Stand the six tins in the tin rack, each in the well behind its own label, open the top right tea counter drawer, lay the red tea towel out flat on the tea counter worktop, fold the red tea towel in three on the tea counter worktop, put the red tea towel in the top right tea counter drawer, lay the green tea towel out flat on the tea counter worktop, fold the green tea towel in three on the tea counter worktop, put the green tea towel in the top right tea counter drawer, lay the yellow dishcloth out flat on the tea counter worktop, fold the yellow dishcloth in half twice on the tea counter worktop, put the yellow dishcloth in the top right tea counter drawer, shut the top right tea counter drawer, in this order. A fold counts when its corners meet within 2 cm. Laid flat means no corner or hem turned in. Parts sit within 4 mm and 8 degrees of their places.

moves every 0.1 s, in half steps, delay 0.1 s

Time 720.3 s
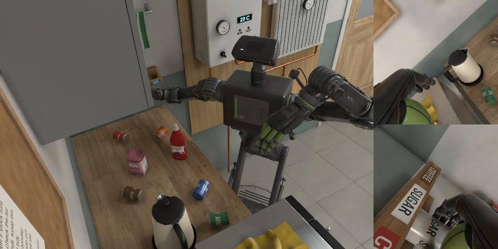C539 R357701599448504585415503448047t515515624i521577625m504577625r488577621l473588610e459732604 L552655414493600498594507533096t515512623i521394624m504394625r487393622l472396602e632657440

R505494503
hold
R507494500
R508494498
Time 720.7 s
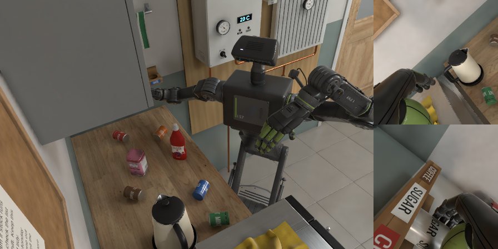C539 R358701599448505585415503448047t516515624i521577625m504577625r488577621l473588610e459732604 L552655414493600498594507533096t515512623i521394624m504394625r487393622l472396602e632657440

hold
R503496502
R503498502
R503500502
R504502500
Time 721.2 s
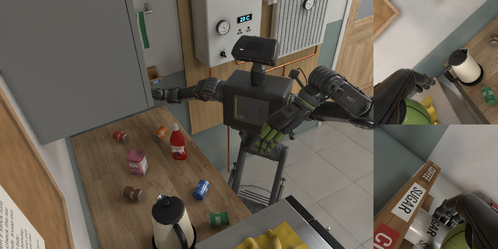C539 R358701599448504585415503448047t516515624i521577625m504577625r488577621l473588610e459732605 L552655414493600498594507533096t515512623i521394624m504394625r487393622l472396602e632657440

R502500501
R501500503
R501498503
R503496499
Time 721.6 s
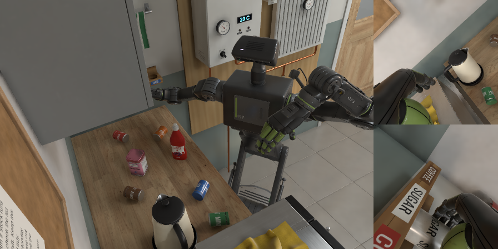C539 R358701599448504585415503448047t515515624i521577625m504577625r488577621l473588610e459732604 L552655414493600498594507533096t515512623i521394624m504394625r487393622l472396602e632657440

hold
R503494499
R502492497
R503494495
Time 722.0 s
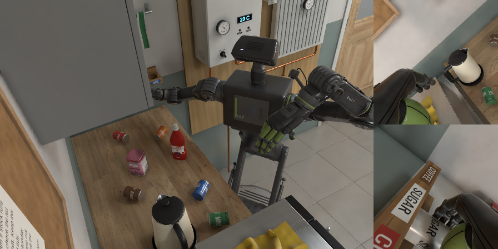C539 R358701599448505585415503448047t516515624i521577625m504577625r488577621l473588610e459732604 L552655414493600498594507533096t515512623i521394624m504394625r487393622l472396602e632657440

R505492496
hold
R504496498
hold
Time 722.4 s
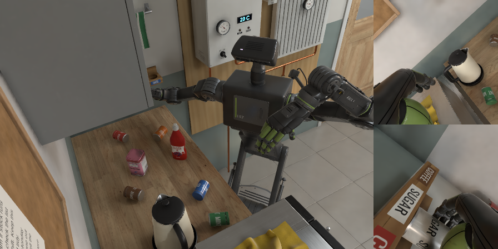C539 R358701598448505585415503448047t516515624i521577625m504577625r488576621l473588610e458732604 L552655414493600498594507533096t515512623i521394624m504394625r487393622l472396602e632657440

R503500502
R503500502
R503500502
R504500500
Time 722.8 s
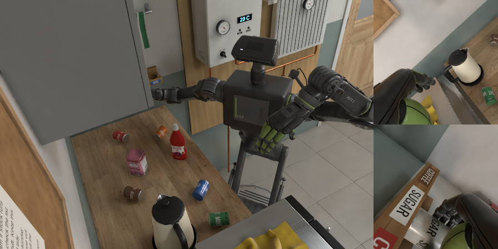C539 R358701598448504585415503448047t516515624i521577625m504577625r488576621l473588610e459732604 L552655414493600498594507533096t515512623i521394624m504394625r487393622l472396602e632657440

R504502500
R502502501
R500500504
hold
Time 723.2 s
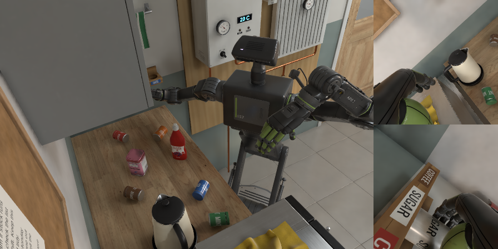C539 R358701598448504585415502448047t516515624i521577625m504577625r488576621l473588610e459733604 L552655414493600498594507533096t515512623i521394624m504394625r487393622l472396602e632657440

R498498503
hold
R499496502
R499494502
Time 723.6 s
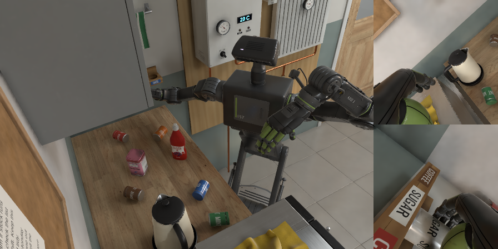C539 R357701598448505586414503448047t515515624i521576625m504577625r488577621l473588610e458732604 L552655414493600498594507533096t515512623i521394624m504394625r487393622l472396602e632657440

R501496503
R503498502
hold
R503500502
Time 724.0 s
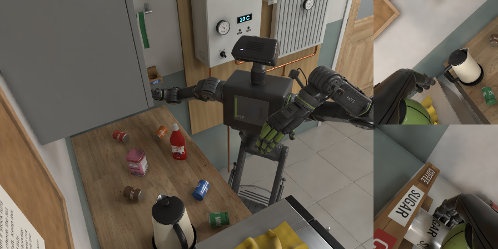C539 R357701598448505585415503448047t516515624i521577625m504577625r488577621l473588610e458732604 L552655414493600498594507533096t515512623i521394624m504394625r487393622l472396602e632657440

hold
R501498503
R497496505
hold
R500494504
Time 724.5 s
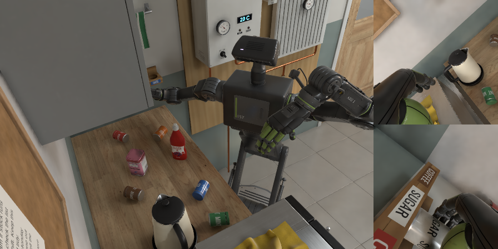C539 R357701598448505586414503448047t515514624i521576625m504577625r488577621l473588610e458732604 L552655414493600498594507533096t515512623i521394624m504394625r487393622l472396602e632657440

R502494504
R503498502
hold
R504498500
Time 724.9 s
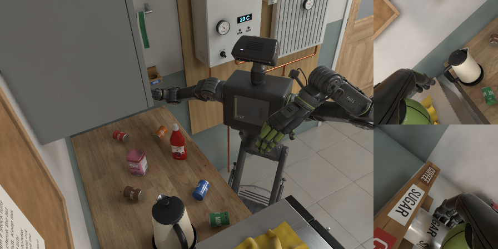C539 R357701599448505586415503448047t516514624i521576625m504577625r488576621l473588610e458732604 L552655414493600498594507533096t515512623i521394624m504394625r487393622l472396602e632657440

R504500500
R503498499
R501496503
R501496506
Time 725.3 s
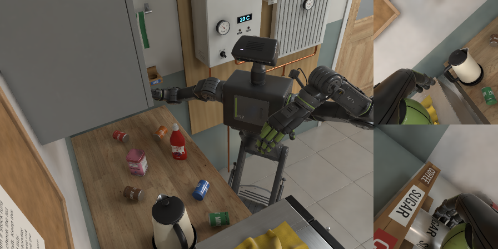C539 R357701599448504585415503448047t516514624i521576625m504577625r488576621l473588610e458732604 L552655414493600498594507533096t515512623i521394624m504394625r487393622l472396602e632657440

R501494506
R504494505
hold
R504496500
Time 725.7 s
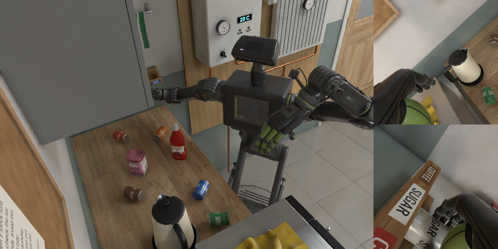C539 R357701600448505585415503448047t516515624i521577625m504577625r488576621l473588610e458732604 L552655414493600498594507533096t515512623i521394624m504394625r487393622l472396602e632657440

R504498500
R504500500
hold
R503502502
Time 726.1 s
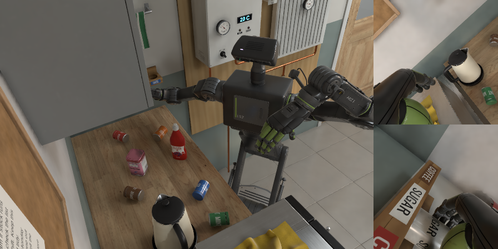C539 R357701599448504585415503448047t516515624i521577625m504577625r488576621l473588610e458732604 L552655414493600498594507533096t515512623i521394624m504394625r487393622l472396602e632657440

R502500501
R502500501
R503498502
R506496506
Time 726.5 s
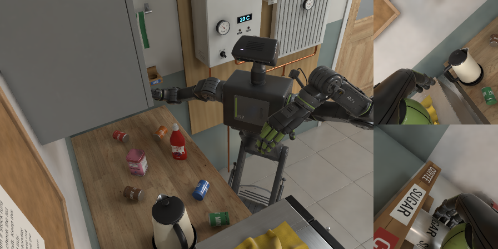C539 R357701599448504585415503448047t516515624i521576625m504577625r488576621l473588610e458732604 L552655414493600498594507533096t515512623i521394624m504394625r487393622l472396602e632657440

hold
hold
R506494501
hold
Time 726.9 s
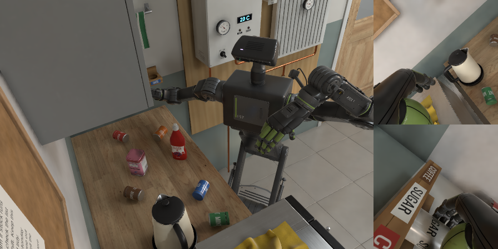C539 R357701600448505585415503448047t516515624i521577625m504577625r488576621l473588610e459732604 L552655414493600498594507533096t515512623i521394624m504394625r487393622l472396602e632657440

R507492500
R509492501
R507494500
R503498499
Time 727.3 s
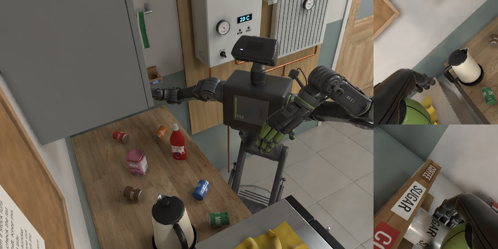C539 R358701600448505585415503448047t516515624i521577625m504577625r488576621l473588610e459733604 L552655414493600498594507533096t515512623i521394624m504394625r487393622l472396602e632657440

R503498499
R503498499
R504500500
R503502502
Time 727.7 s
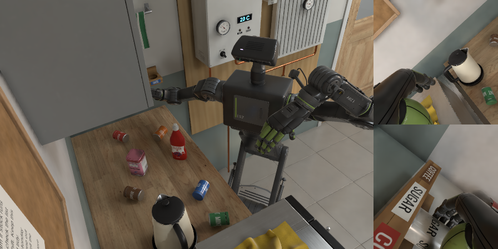C539 R358701600448504585415503448047t516515624i521577625m504577625r488576621l473588610e459733604 L552655414493600498594507533096t515512623i521394624m504394625r487393622l472396602e632657440

hold
R501500503
R501498503
R503496502
R505496503
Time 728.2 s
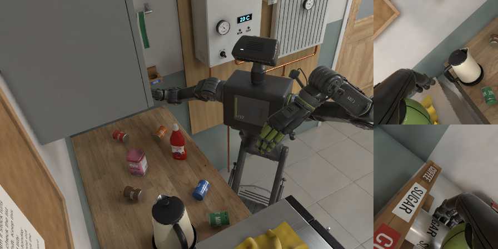C539 R358701600448504585415503448047t515515624i521577625m504577625r488576621l473588610e459733604 L552655414493600498594507533096t515512623i521394624m504394625r487393622l472396602e632657440

R505498503
R504500500
R504500500
R503500502
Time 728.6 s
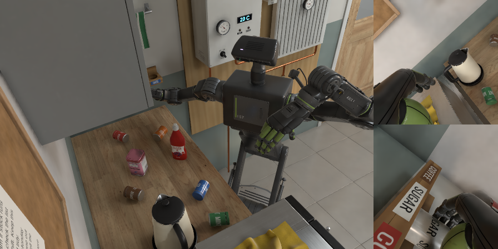C539 R358701600448504585415503448047t515515624i521577625m504577625r488576621l473588610e459733604 L552655414493600498594507533096t515512623i521394624m504394625r487393622l472396602e632657440

R504498500
R503496499
R502496501
R502498501
hold
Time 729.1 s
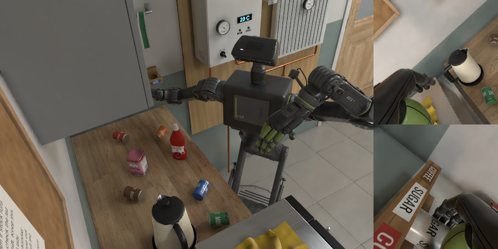C539 R358701600448504585415503448047t515515624i521576625m504577625r488576621l473588610e459733604 L552655414493600498594507533096t515512623i521394624m504394625r487393622l472396602e632657440

R504500500
R503500499
R504498498
R503496499
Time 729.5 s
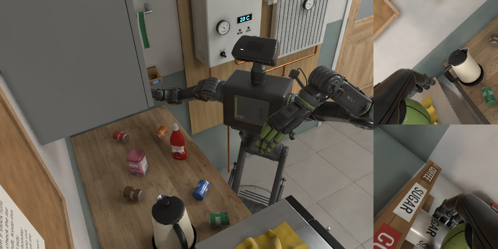C539 R358701599448504585415503448047t515514624i521576625m504577625r488576621l473588610e459733604 L552655414493600498594507533096t515512623i521394624m504394625r487393622l472396602e632657440

hold
R504498500
hold
R503500499
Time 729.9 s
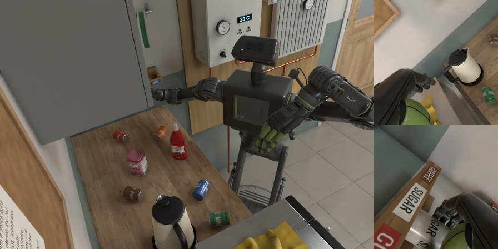C539 R358701599448504585415503448047t515515624i521577625m504577625r488576621l473588610e459733604 L552655414493600498594507533096t515512623i521394624m504394625r487393622l472396602e632657440

R503498499
R504496498
hold
hold
R503498499
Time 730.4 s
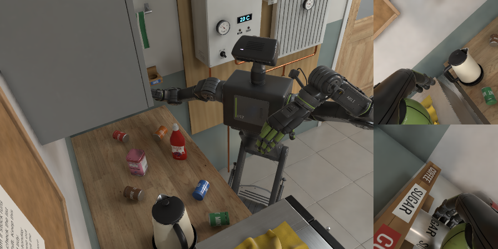C539 R358701599448504585415503448047t515514624i521576625m504577625r488576621l473588610e459733604 L552655414493600498594507533096t515512623i521394624m504394625r487393622l472396602e632657440

R504500500
hold
hold
R502492501
R502490501
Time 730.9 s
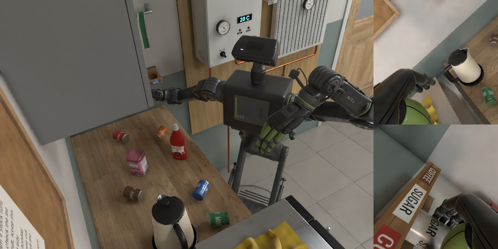C539 R358701599448504585415503448047t515515624i521576625m504577625r488577621l473588610e459733604 L552655414493600498594507533096t515512623i521394624m504394625r487393622l472396602e632657440

R503490499
hold
hold
hold
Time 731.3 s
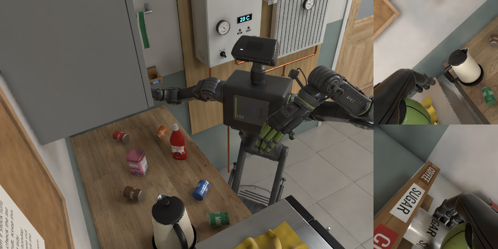C539 R358701599448505585415503448047t516515624i521577625m504577625r488576621l473588610e459733604 L552655414493600498594507533096t515512623i521394624m504394625r487393622l472396602e632657440

hold
hold
R502494497
R503492492
hold
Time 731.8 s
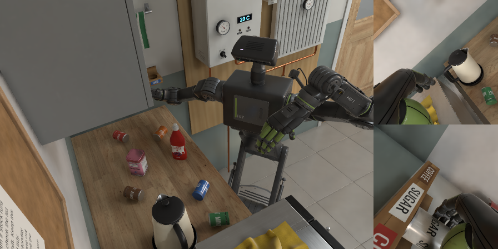C539 R358700598448505585415503448047t516515624i521577625m504577625r488576621l473588610e458732604 L552655414493600498594507533096t515512623i521394624m504394625r487393622l472396602e632657440

hold
hold
hold
R504500500
R504504500
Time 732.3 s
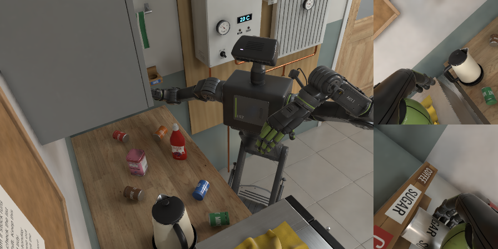C539 R358700598448505585415503448047t516515624i521577625m504577625r488576621l473588610e458732604 L552655414493600498594507533096t515512623i521394624m504394625r487393622l472396602e632657440

R503506499
R502506501
R503508502
R503512502
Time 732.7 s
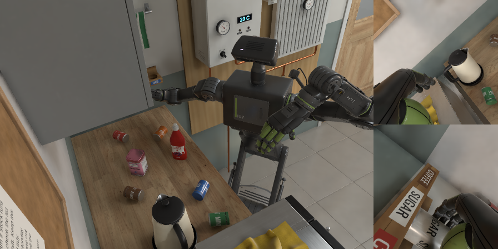C539 R358701597448504585415502448047t516515624i521577625m504577625r487576621l473588610e459733604 L552655414493600498594507533096t515512623i521394624m504394625r487393622l472396602e632657440

R502496501
hold
hold
hold
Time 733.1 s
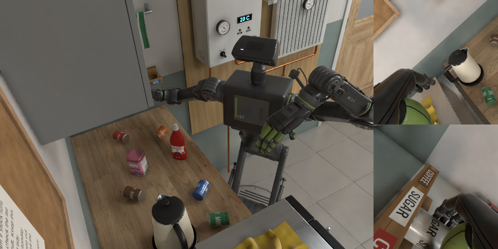C539 R358701597448504585415503448047t516514624i521577625m504577625r487576621l473588610e458733603 L552655414493600498594507533096t515512623i521394624m504394625r487393622l472396602e632657440

hold
hold
R503494502
R503490502
R505488503
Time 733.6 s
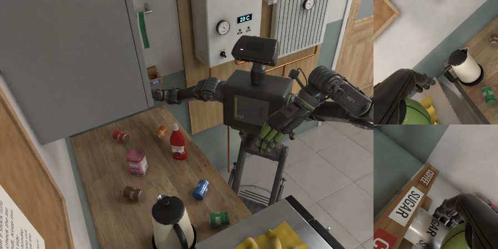C539 R358701598448505585415503448047t516515624i521577625m504577625r488576621l473588610e458733603 L552655414493600498594507533096t515512623i521394624m504394625r487393622l472396602e632657440

R507490504500500500500
R507492504t500533492i499482497m500491498r501497500
hold
hold
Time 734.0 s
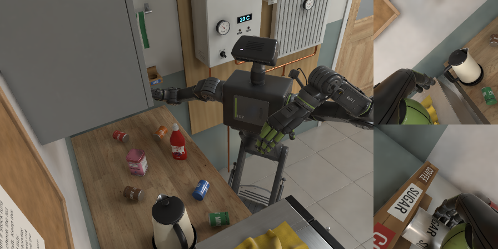C539 R359700598448505585415503448047t516515624i521577626m504577625r488577621l473588610e458733604 L552655414493600498594507533096t515512623i521394624m504394625r487393622l472396602e632657440

hold
R503498499
R503502499
R504506500
R504508500
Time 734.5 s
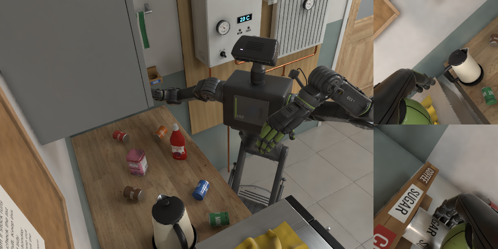C539 R359701598448505585415503448047t516515624i521577626m504577625r488577621l473588610e459733604 L552655414493600498594507533096t515512623i521394624m504394625r487393622l472396602e632657440

R503506499
R502506501
R503506502
R503508502
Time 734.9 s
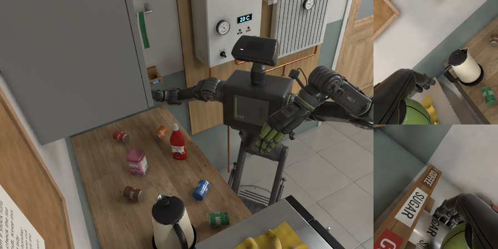C539 R359703598448505585415503448047t516515624i521577626m504577625r488577621l473588610e460734604 L552655414493600498594507533096t515512623i521394624m504394625r487393622l472396602e632657440

R503508499
R503506499
R504506500
R504506500
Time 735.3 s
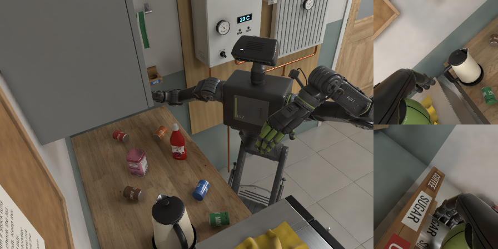C539 R359706598448505585415503448047t516515624i521577626m504577625r488577621l473588610e460735604 L552655414493600498594507533096t515512623i521394624m504394625r487393622l472396602e632657440

R503506499
R503506499
R503504502
hold
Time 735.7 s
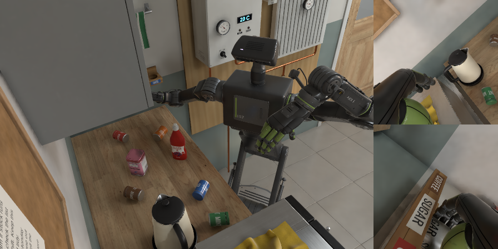C539 R359707598448504585415503448047t515515624i521577626m504577625r488577621l473588610e461736603 L552655414493600498594507533096t515512623i521394624m504394625r487393622l472396602e632657440

hold
R502498501500500500500
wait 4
R502496501
hold
hold
Rt502531493
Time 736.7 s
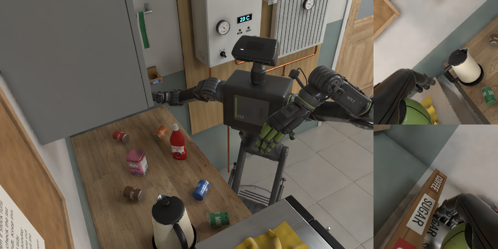C539 R358707598448504585415503448049t515514624i521577626m504577625r488577622l473588610e461736603 L552655414493600498594507533096t515512623i521394624m504394625r487393622l472396602e632657440

Rt501515498i500491499m500495499r500498500
Rt500499500i500501500m500501500r500501500
R504498500t500498500i500503500m500503500r500503500l500502499
Rt500497500i500505500m500505500r500505500l500504499
Rt500490500i500511500m500511500r500511500l499511496
Rr500510500
Rt500494500l499505498
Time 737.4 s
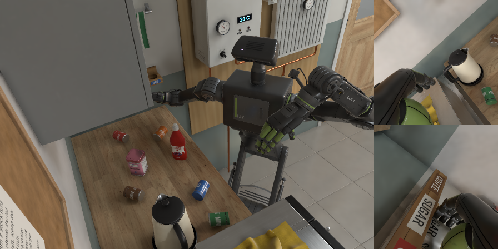C539 R359707598448504585415503448065t515506625i521586626m504586625r488586622l473594607e461736603 L552655414493600498594507533096t515512623i521394624m504394625r487393622l472396602e632657440

Rt500499500l500498501
R509496489t500501500l500495502
R521494471498500499500m500501500r499501500
R528486459
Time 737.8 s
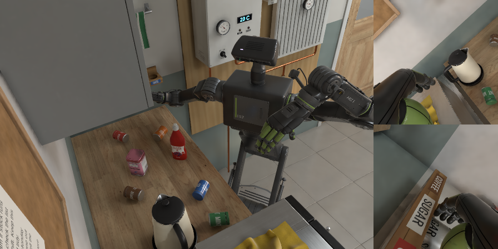C539 R360707596448505585415503448071t515504624i521589626m504589625r488590622l472593608e461736603 L552655414493600498594507533096t515512623i521394624m504394625r487393622l472396602e632657440

R529478457t500498500i500502500m500502500r500502500l500501500
R528470463r500502500
R526464466i500502500
R522458469t500498500i500502500m500502500r500502500l500502499
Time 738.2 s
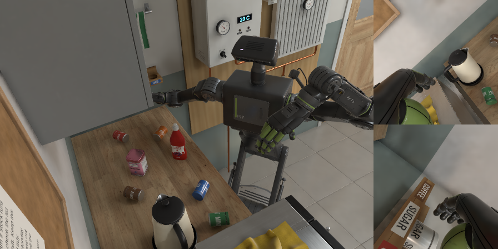C539 R365702587448505585415503448074t515502624i521591626m504591625r487592622l472593608e458734601 L552655414493600498594507533096t515512623i521394624m504394625r487393622l472396602e632657440

R520450472m500502500r500502500l500502499
R516460482
R510478492
hold
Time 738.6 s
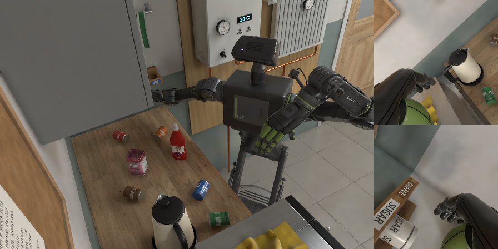C539 R368694582448505585415503448077t515501624i521593626m504593625r487594622l473592608e454730600 L552655414493600498594507533096t515512623i521394624m504394625r487393622l472396602e632657440

hold
hold
R503498499
R500502496500498500500
R500506488498496496500
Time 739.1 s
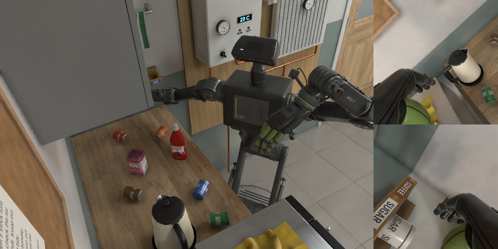C539 R368694582448505585415503448077t515501624i521593626m504593625r487594622l473592608e454730600 L552655414493600498594507533096t515512623i521394624m504394625r487393622l472396602e632657440

R497514479496492495500
R494518468493490496500
R493526458490488494500
R492530448489486491500e492506483
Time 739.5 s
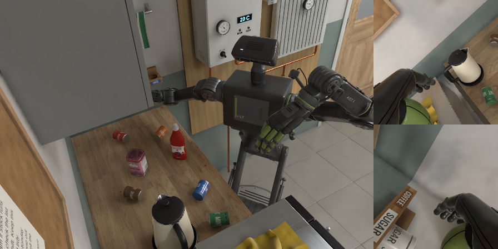C539 R366699576443510582418504443077t515501624i521593626m504593625r487594622l473592608e453730599 L552655414493600498594507533096t515512623i521394624m504394625r487393622l472396602e632657440

R491534438487484490500e489508476
R492538429486482489500e488508474
R496542420485478486500e488506474
R500544410483476485500e487504471
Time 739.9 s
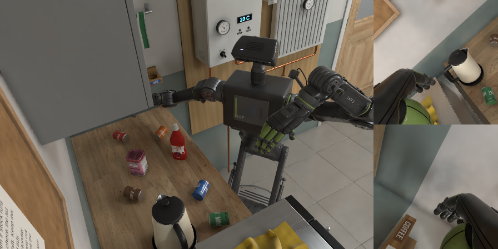C539 R364708561435523573426505433077t515501624i521593626m504593625r487594622l473592608e450731593 L552655414493600498594507533096t515512623i521394624m504394625r487393622l472396602e632657440

R502544402482476484500e485502467
R507542394480476483500e483500466
R513542388481474481500
R521540383479472480500
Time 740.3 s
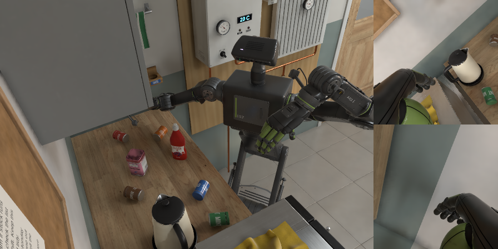C539 R364719539428540557439504420077t515501624i521593626m504593625r487594622l473592608e447731586 L552655414493600498594507533096t515512623i521394624m504394625r487393622l472396602e632657440

R527538380480472478500e482494461
R537534380480474478500e480488460
R544530381482474477500e480486460
R550526383483474475500e482484458
